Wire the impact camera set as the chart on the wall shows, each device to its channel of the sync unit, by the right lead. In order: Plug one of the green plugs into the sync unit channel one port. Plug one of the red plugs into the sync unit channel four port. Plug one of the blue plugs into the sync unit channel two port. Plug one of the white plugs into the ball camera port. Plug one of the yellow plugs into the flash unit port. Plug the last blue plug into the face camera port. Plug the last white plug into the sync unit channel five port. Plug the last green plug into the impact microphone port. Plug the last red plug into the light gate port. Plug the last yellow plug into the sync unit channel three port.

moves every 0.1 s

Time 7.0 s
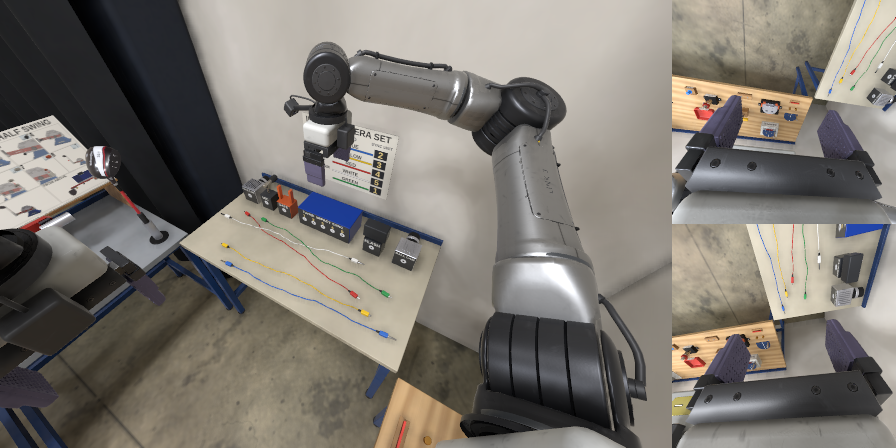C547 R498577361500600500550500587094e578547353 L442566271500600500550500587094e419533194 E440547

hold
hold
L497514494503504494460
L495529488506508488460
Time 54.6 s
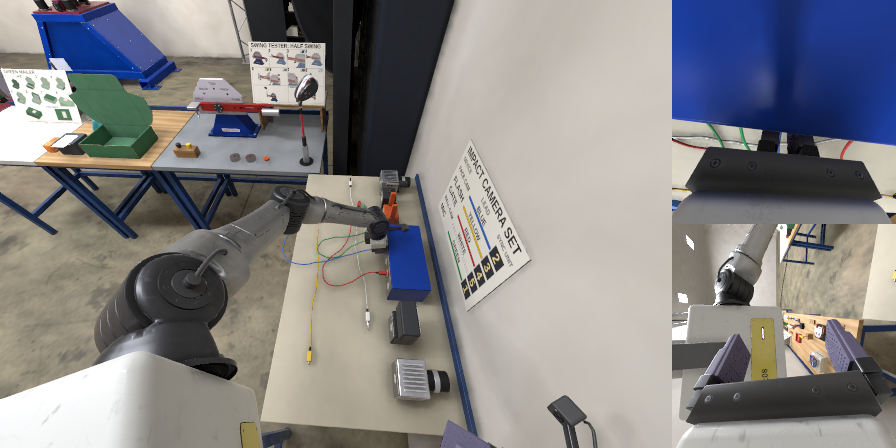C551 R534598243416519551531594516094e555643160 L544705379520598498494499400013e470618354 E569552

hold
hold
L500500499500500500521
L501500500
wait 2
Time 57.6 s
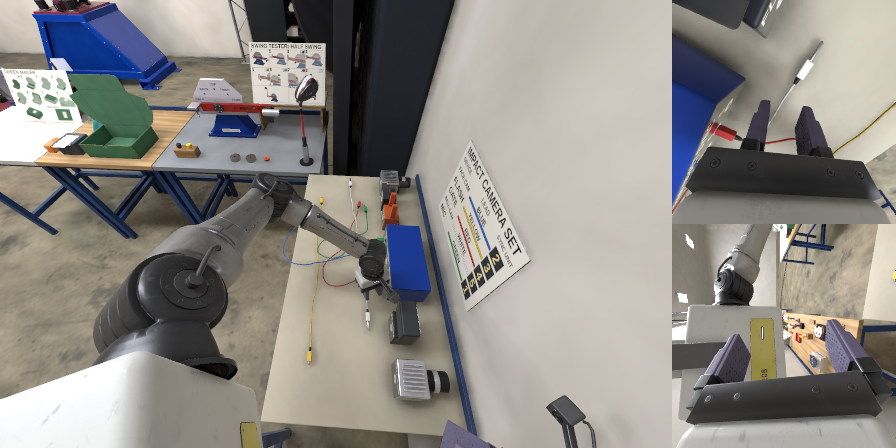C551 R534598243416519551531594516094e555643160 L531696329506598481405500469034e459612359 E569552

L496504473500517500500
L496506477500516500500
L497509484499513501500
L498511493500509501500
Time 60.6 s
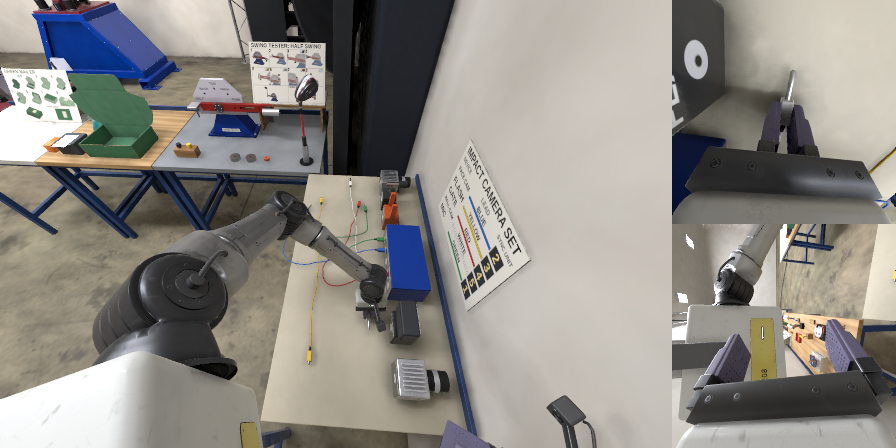C551 R534598243416519551531594516094e555643160 L529711319500598479400500500013e466621353 E569552

L497471496500486500500
L497477490500484500500
L497485483500483500500
L497492481500482500500
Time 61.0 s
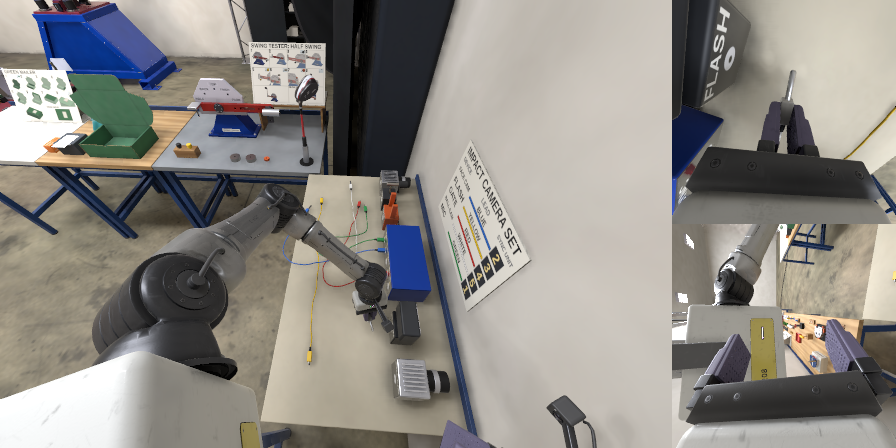C551 R534598243416519551531594516094e555643160 L528702314505598480403500476013e461618355 E569552

L496495481500482500500
L496495481500482500500
L497495481500482500500
L497495481499482500500
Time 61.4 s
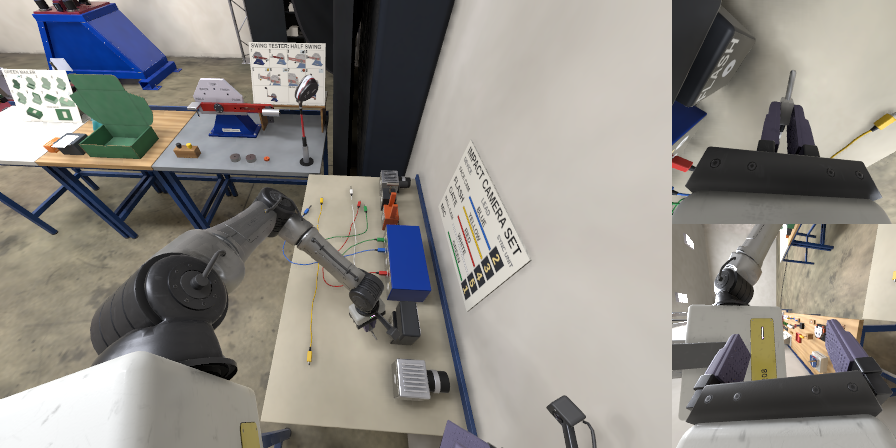C551 R534598243416519551531594516094e555643160 L526700306510598482413500450013e459620354 E569552

L497497480499482500500
L497497480500482500500
L497498480500482500500
L497499480500482500500
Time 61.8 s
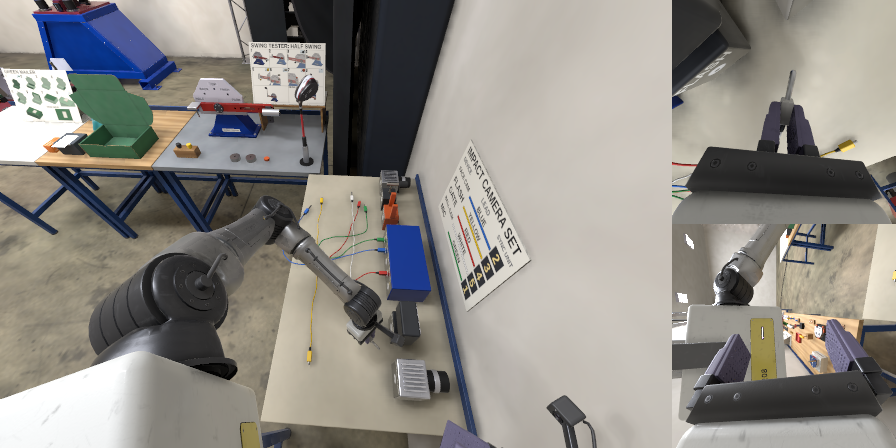C551 R534598243416519551531594516094e555643160 L525699297515598485430500429013e457625351 E569552

L498499480500482500500
L498500479500482500500
L498501480500482500500
L498501479500482500500e501515488
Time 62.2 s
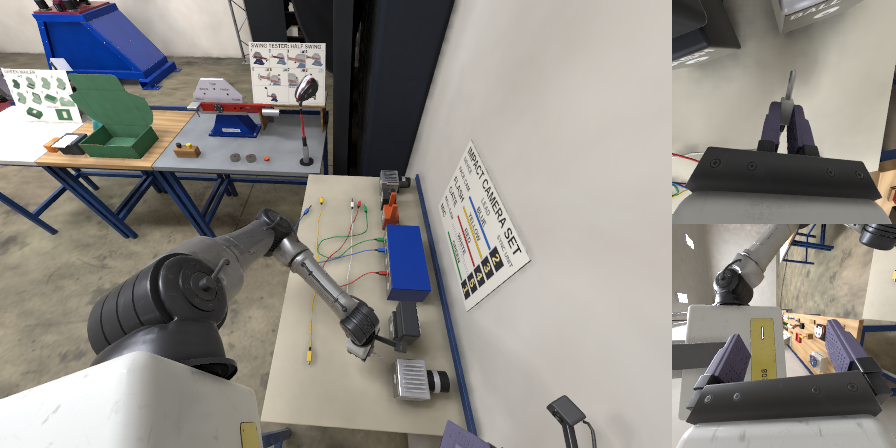C551 R534598243416519551531594516094e555643160 L524699289518598490452500412013e456631346 E569552

L498501480500482500500
L498502480500482500500
L498502479500482500500
L499504479500483500500
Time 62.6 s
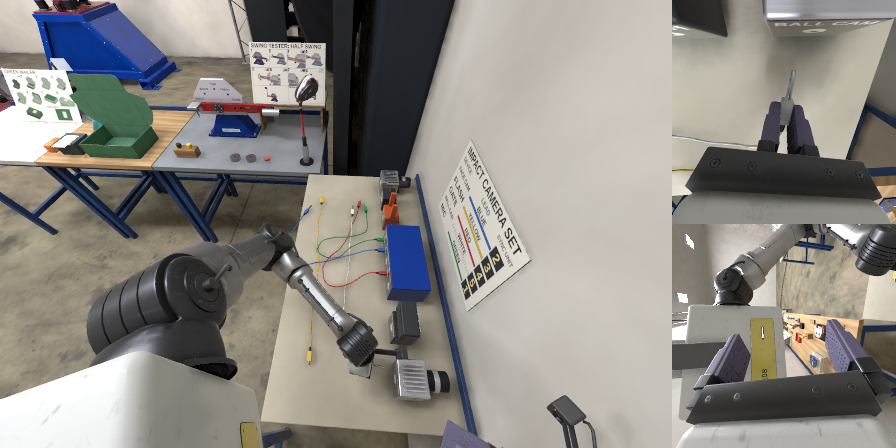C551 R534598243416519551531594516094e555643160 L523700280520598495477500403013e457639340 E569552

L505510479500484500500
L512515480501487500500
L515513485500492500500
L514507492500496500500
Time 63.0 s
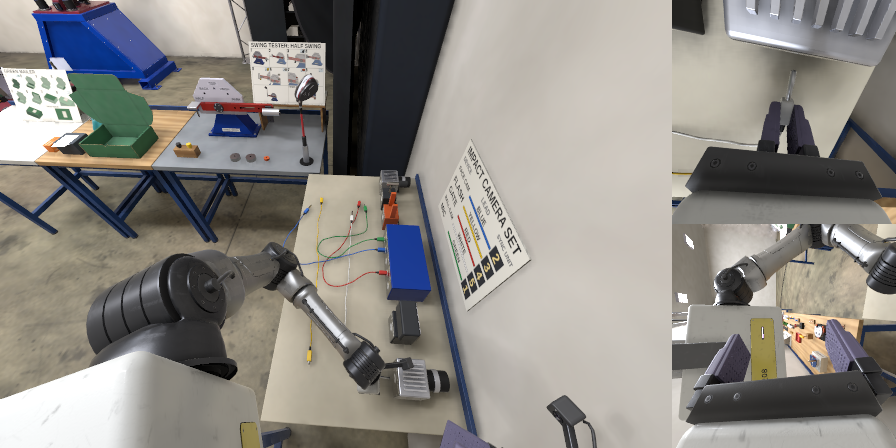C551 R534598243416519551531594516094e555643161 L528705272521598498493500400013e459647330 E569552

L509502499
hold
hold
hold
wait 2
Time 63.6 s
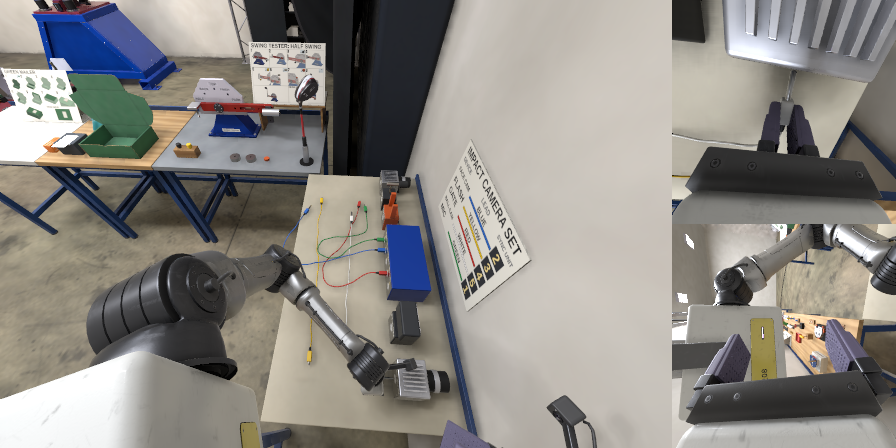C551 R534598243416519551531594516094e555643160 L529705272521598499494500400013e461648328 E569552

L503500499500499500500
L506500499
L507500499
L507500500
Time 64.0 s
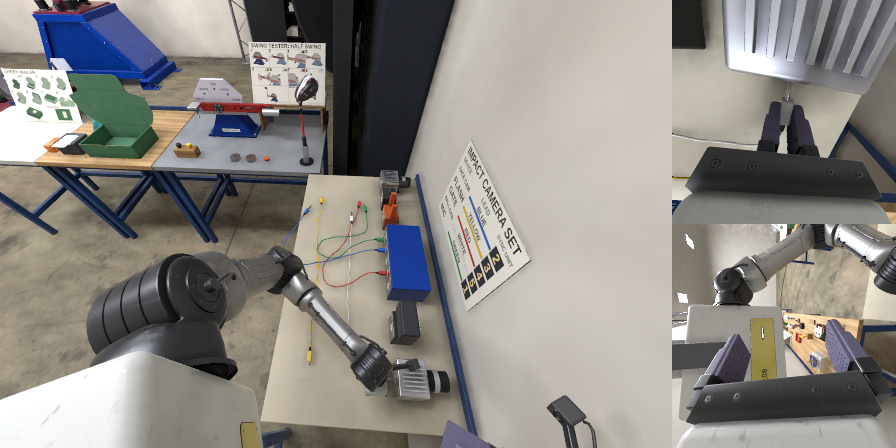C551 R534598243416519551531594516094e555643160 L531705272521598499495500400013e463648328 E569552

L507500500
L506500499
L503500500
L502500500
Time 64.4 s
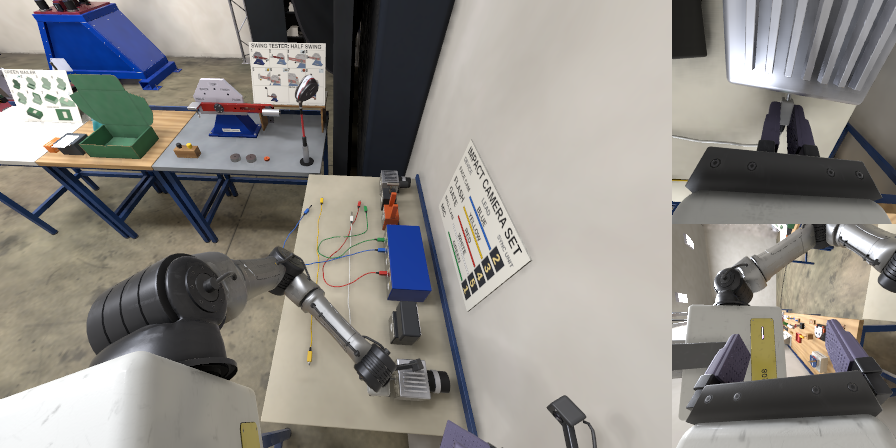C551 R534598243416519551531594516094e555643160 L533705272521598499494500400013e464648327 E569552

hold
hold
L506500499
L511500499
L514500499
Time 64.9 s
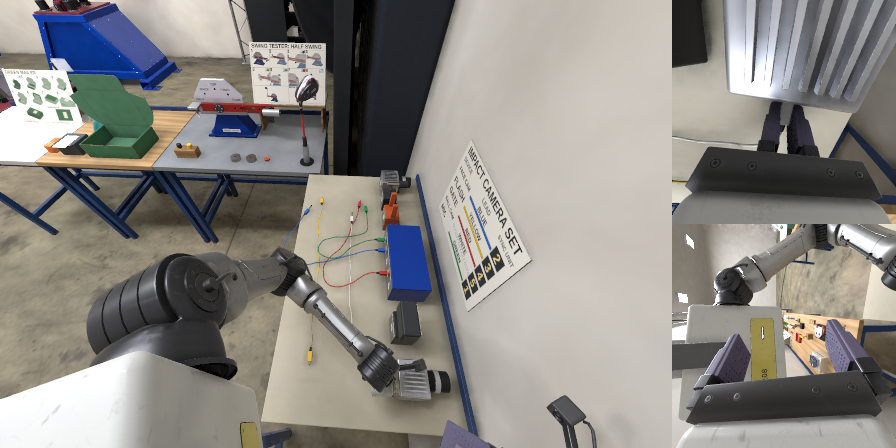C551 R534598243416519551531594516094e555643160 L535705272520598499495500400013e466648326 E569552

L514500499
L517500499
L519500499
L514500499
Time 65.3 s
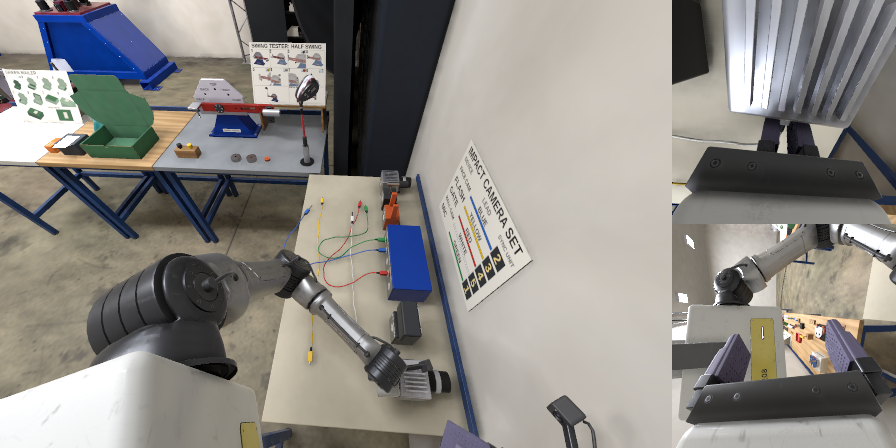C551 R534598243416518551531594516094e555643160 L538705271520598499494500400013e469649325 E569552

hold
hold
L504500500
L499500500
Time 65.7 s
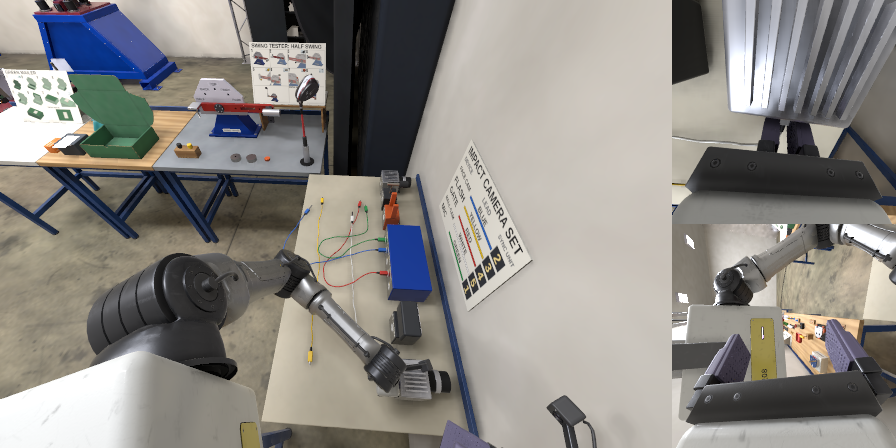C551 R534598243416519551531594516094e555643160 L538705272520598499494500400013e468649325 E569552

L498500500
L498499500
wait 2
L499499500500500500521
L500499500
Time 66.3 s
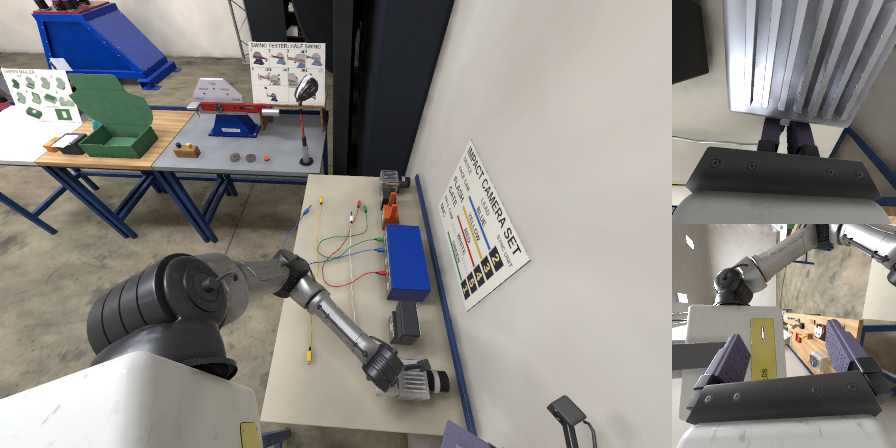C551 R534598243416519551531594516094e555643160 L538705272521598499494500400013e467649325 E569552

hold
hold
L500500500
hold
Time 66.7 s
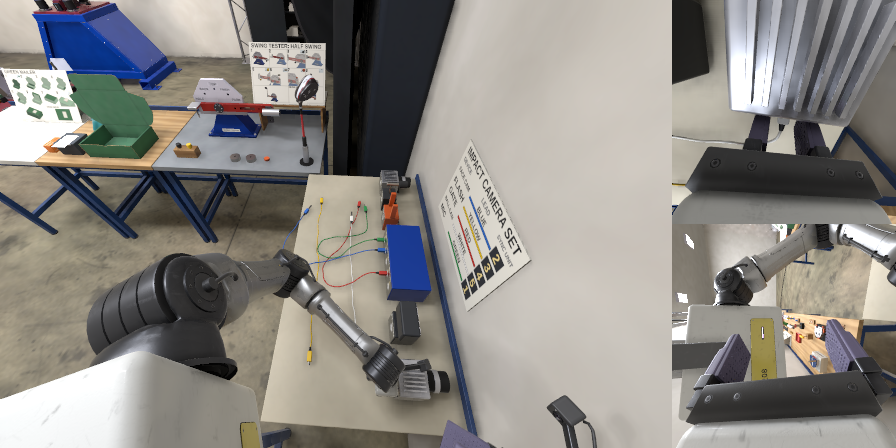C551 R534598243416519551531594516094e555643160 L538705272521598499495500400034e467649325 E569552

hold
hold
L493487500500504499500e498493510
L486474501500509498500
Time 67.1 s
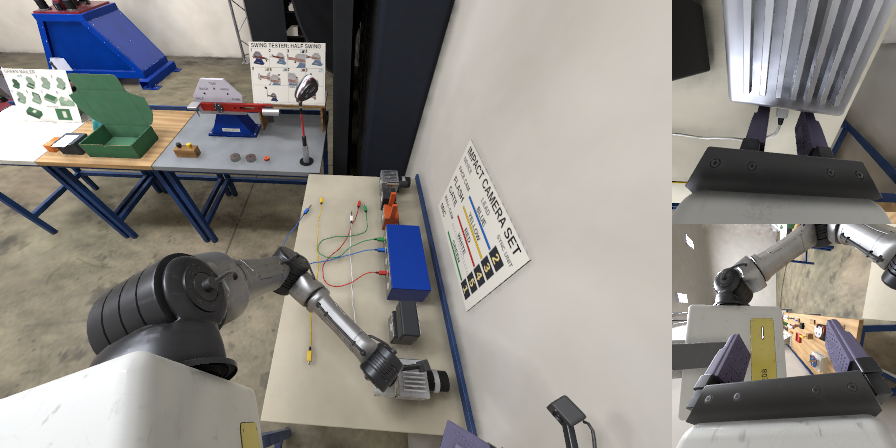C551 R534598243416519551531594516094e555643160 L536701271522598498490500400034e467648327 E569552

L481473504499514498500
L477480505499517499500
L475489507499519498500
L475496508499519498500
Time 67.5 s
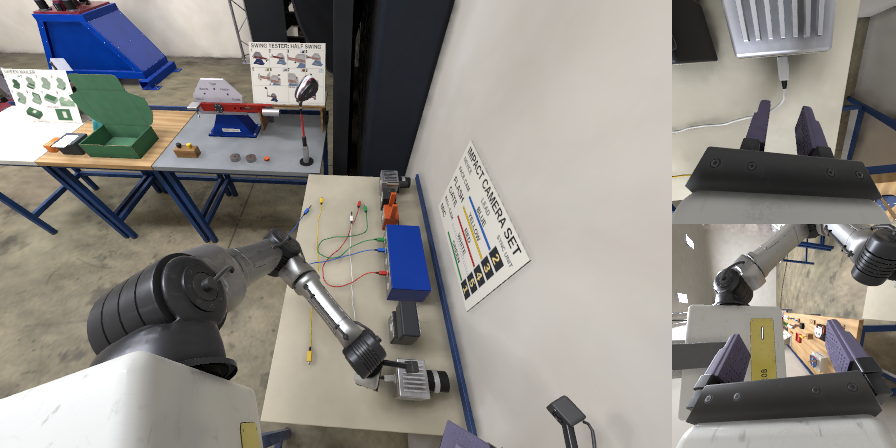C551 R534598243416519551531594516094e555643160 L526694274523597491465500406034e461641337 E569552

L475499508499519498500
L476499507498518498500
L476499508498518498500
L476500508498519498500
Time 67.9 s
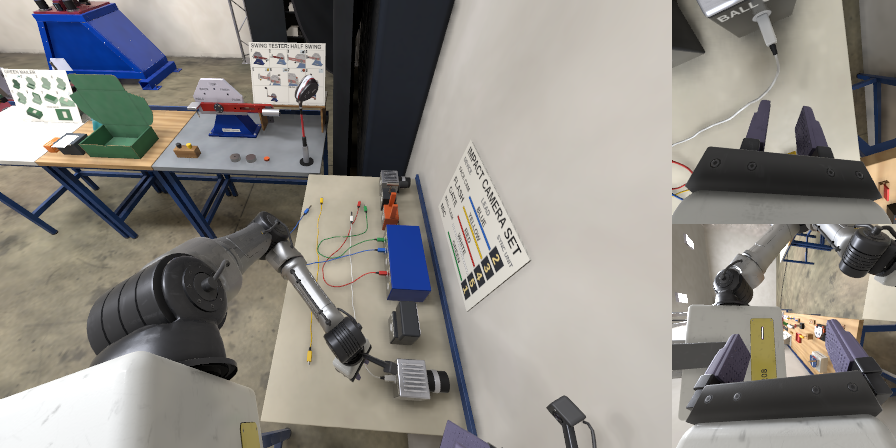C551 R534598243416519551531594516094e555643160 L516694277523596482441499420034e454633345 E569552

L476500508498519498500
L476500508498518498500
L476500508498518499500
L475501508498519499500
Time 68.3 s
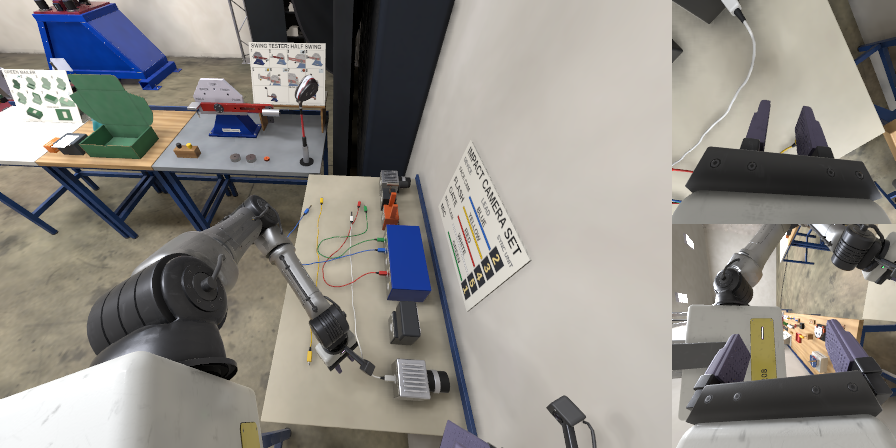C551 R534598243416519551531594516094e555643160 L505694281519595474421499439034e448624352 E569552

L476502508498519499500
L475502508498518499500
L475502508498518499500
L475502509498519499500
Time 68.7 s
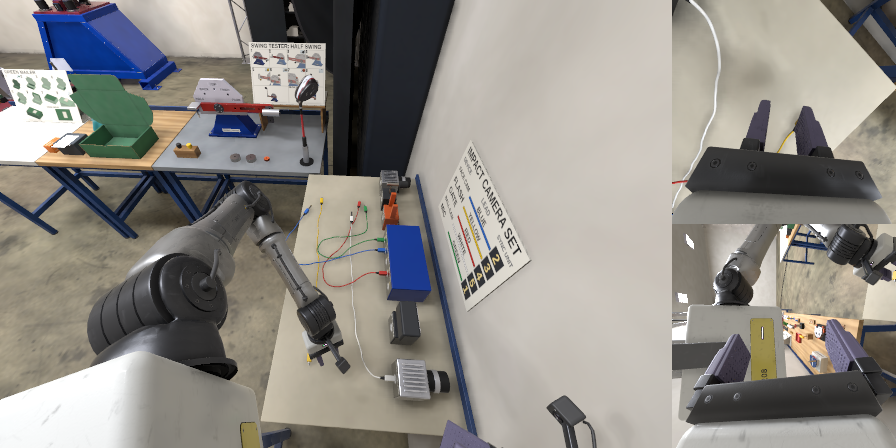C551 R534598243416519551531594516094e555643160 L494695284512593467407499464034e443616356 E569552

L475502509498519499500
L475503508497518499500
L476504507497518499500
L479506507498517499500
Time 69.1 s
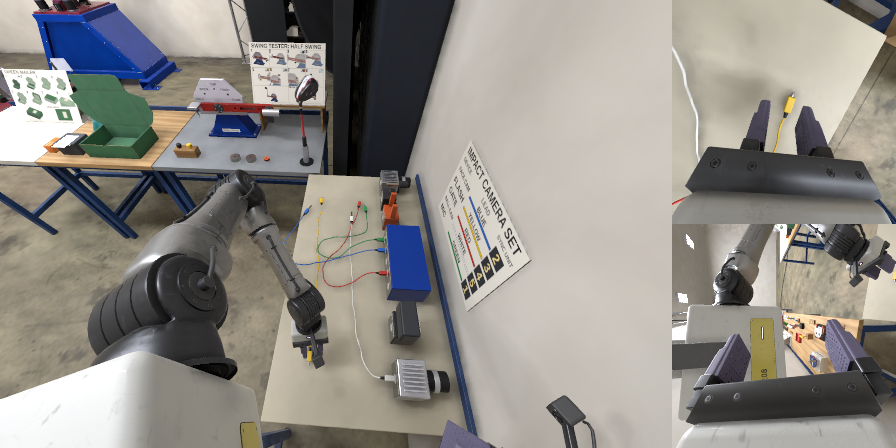C551 R534598243416519551531594516094e555643160 L484696288504592461400500490034e440610359 E569552

L486509505498514500500
L493510502499510500500
L499507500499505500500
L500503500500502500500
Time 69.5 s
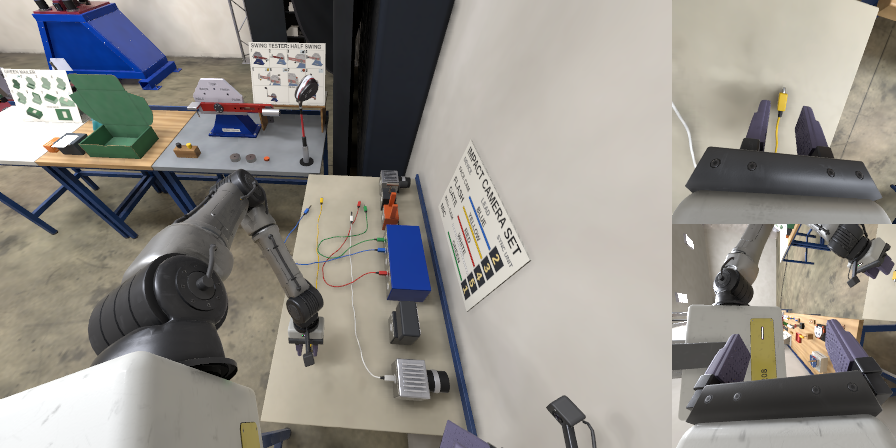C551 R534598243416519551531594516094e555643160 L481699289499591459400500503034e440609359 E569552

hold
hold
L499511500
L499522500500499500500
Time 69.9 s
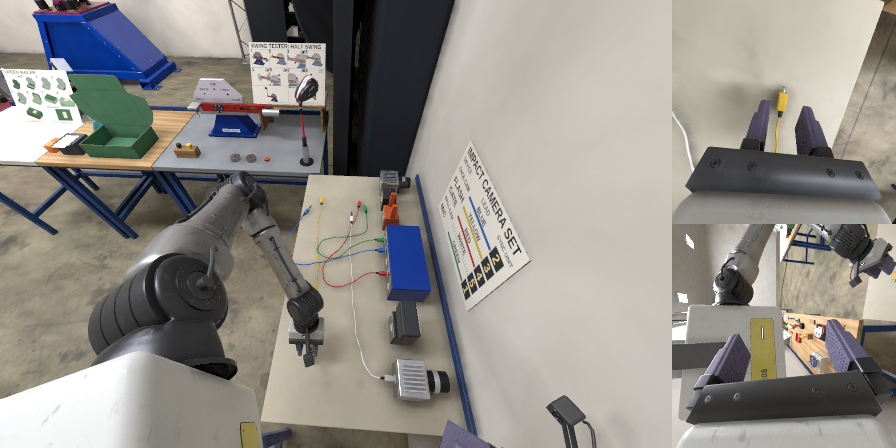C551 R534598243416519551531594516094e555643160 L481703289499591459400500503034e441610359 E569552

L500526499
L501524500
L500520501
L500516500
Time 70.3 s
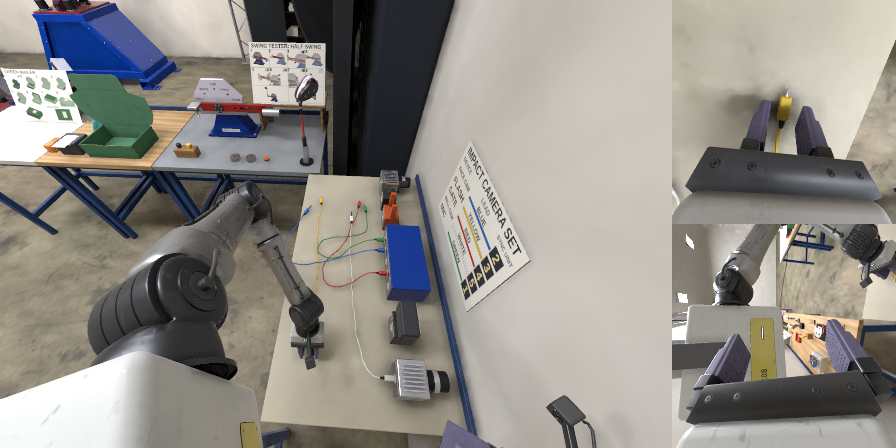C551 R534598243416519551531594516094e555643160 L481712289499591459400500502034e443616356 E569552

L500509500
hold
hold
L500500500500499500466
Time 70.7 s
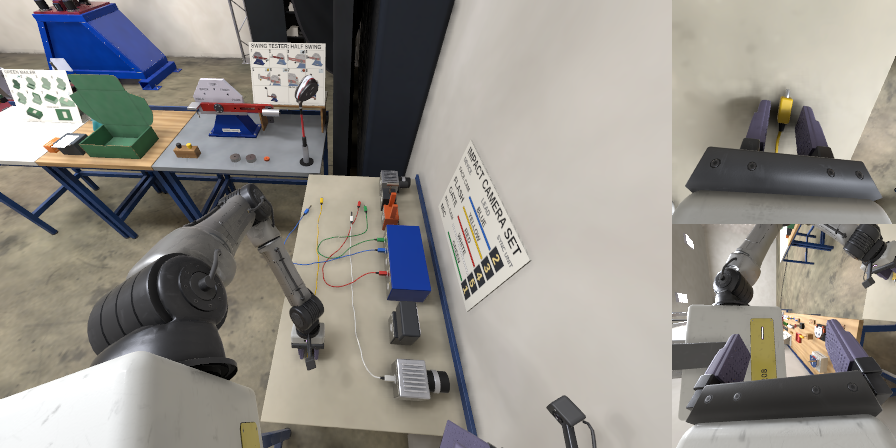C551 R534598243416519551531594516094e555643160 L481714289499591459400500502034e443617356 E569552

hold
hold
hold
hold
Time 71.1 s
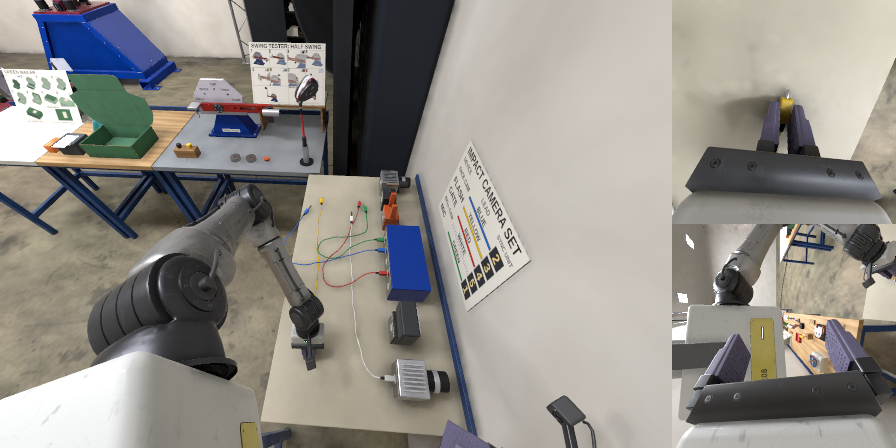C551 R534598243416519551531594516094e555643160 L481714289499591459400500502013e443618356 E569552

hold
hold
hold
L509490499500495500500
L518479499500490500500
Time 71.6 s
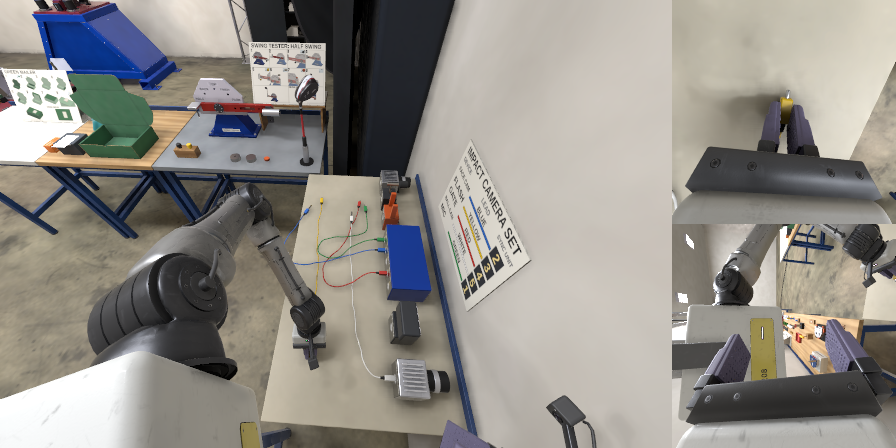C551 R534598243416519551531594516094e555643160 L483711288502591459400500496013e443617356 E569552

L526472499500485500500
L529470499500482500500e502492505
L528474500500481500500
L526481503500481500500
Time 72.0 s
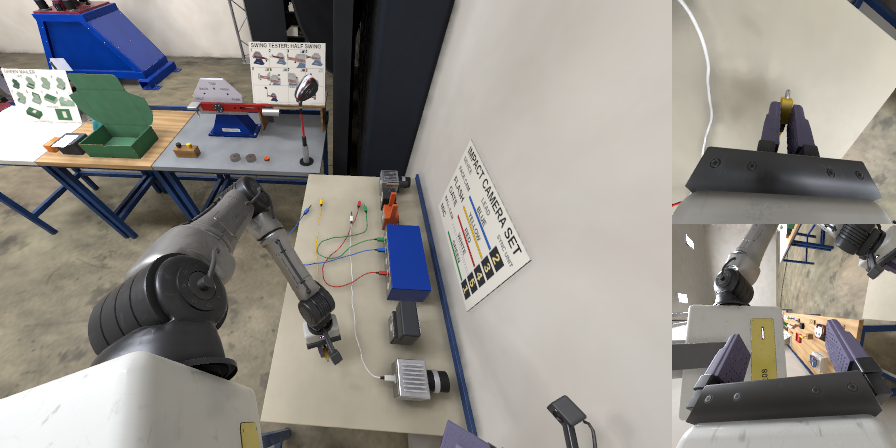C551 R534598243416519551531594516094e555643160 L495699289512591461404500470013e443614358 E569552

L523489506499481500500
L521494508499481500500
L520498509500481500500
L519500510500481500500
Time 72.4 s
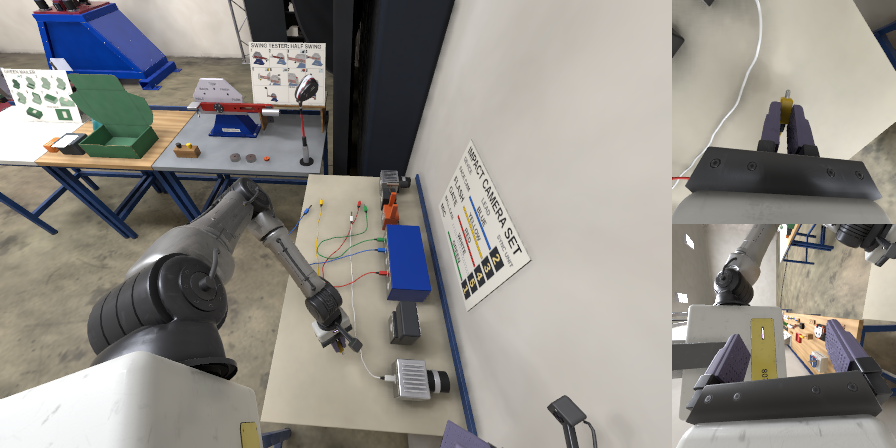C551 R534598243416519551531594516094e555643160 L504697292522591466417499445013e443614357 E569552

L519500510500481500500
L519500510500481500500
L520500509501481500500
L520501509501481500500
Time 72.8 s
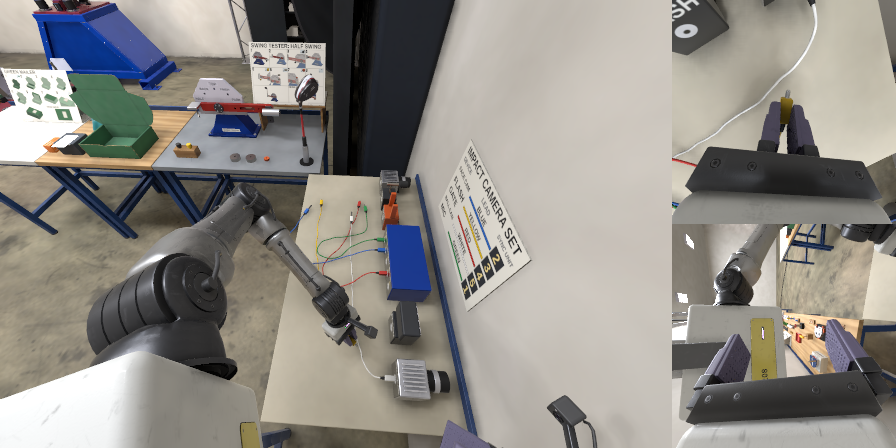C551 R534598243416519551531594516094e555643160 L513697296531592474436499423013e443617356 E569552

L520501509500481499500
L520502510500481499500
L520502509500480500500
L520502509500480500500
